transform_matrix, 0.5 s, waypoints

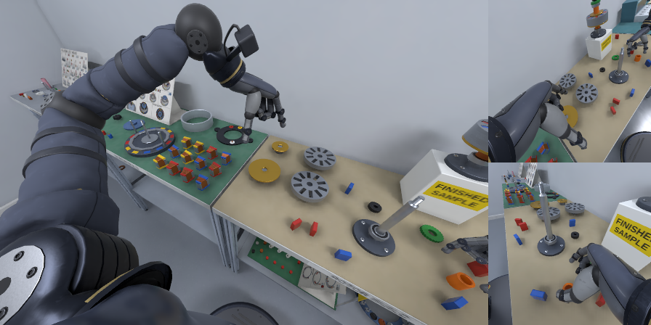R 473 -375 70, -36 43 -83, 77 64 0, 43, tips 15 7 125, 15 87 126, 6 44 74, -10 40 65, -21 39 59. L 452 154 302, -12 -23 -97, -89 46 0, 72, tips 15 12 123, 15 -105 124, 6 -44 74, -10 -40 66, -22 -39 60. Base. Camera 123 39 521, 64 34 -69, 47 -88 0
right matrix: -0.536 0.765 -0.356 0.473 0.635 0.644 0.428 -0.375 0.556 0.004 -0.831 0.070; gripper: 0.043; thumb: 0.015 0.007 0.125; index: 0.015 0.087 0.126; middle: 0.006 0.044 0.074; ring: -0.010 0.040 0.065; little: -0.021 0.039 0.059
left matrix: -0.439 -0.890 -0.118 0.452 -0.860 0.455 -0.229 0.154 0.258 0.001 -0.966 0.302; gripper: 0.072; thumb: 0.015 0.012 0.123; index: 0.015 -0.105 0.124; middle: 0.006 -0.044 0.074; ring: -0.010 -0.040 0.066; little: -0.022 -0.039 0.060
base: 0.000 0.000 0.000

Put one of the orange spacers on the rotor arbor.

right matrix: -0.568 0.735 -0.371 0.467 0.616 0.679 0.400 -0.398 0.545 -0.001 -0.838 0.063; index: 0.016 0.087 0.126; ring: -0.010 0.040 0.066
left matrix: -0.440 -0.890 -0.119 0.452 -0.860 0.455 -0.229 0.154 0.258 0.001 -0.966 0.303; index: 0.016 -0.106 0.124; little: -0.021 -0.039 0.060
